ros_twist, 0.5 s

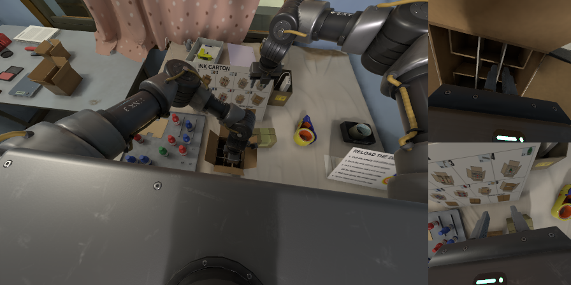R 644 -122 290, 26 0 -97, 11 -99 3, 46. L 352 -46 81, -1 1 -100, -100 0 1, 13. Base. Camera 110 8 774, 41 6 -91, 14 -99 0

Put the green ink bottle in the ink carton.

right_twist: {linear: {x: 0.000, y: 0.000, z: 0.000}, angular: {x: 0.00, y: 0.00, z: 0.00}}
right_gripper: {position: 0.046}
left_twist: {linear: {x: -0.001, y: -0.001, z: 0.102}, angular: {x: 0.01, y: 0.00, z: 0.00}}
left_gripper: {position: 0.013}
cmd_vel: {linear: {x: 0.000, y: 0.000}, angular: {z: 0.000}}
